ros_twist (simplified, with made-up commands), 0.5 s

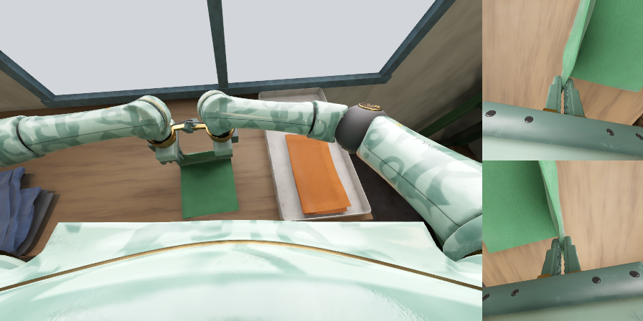R 399 56 877, 9 3 -100, 98 16 9, 7. L 382 198 877, 9 0 -100, -98 -16 -9, 6. Base. Head 0 64. Camera 117 0 1385, 44 0 -90, 0 -100 0

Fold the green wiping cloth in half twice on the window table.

right_twist: {linear: {x: -0.001, y: 0.000, z: 0.000}, angular: {x: 0.00, y: 0.00, z: 0.00}}
right_gripper: {position: 0.005}
left_twist: {linear: {x: -0.001, y: 0.001, z: 0.000}, angular: {x: 0.00, y: 0.00, z: 0.00}}
left_gripper: {position: 0.005}
cmd_vel: {linear: {x: -0.108, y: -0.017}, angular: {z: 0.000}}
head: {pan: 0.00, tilt: 0.00}
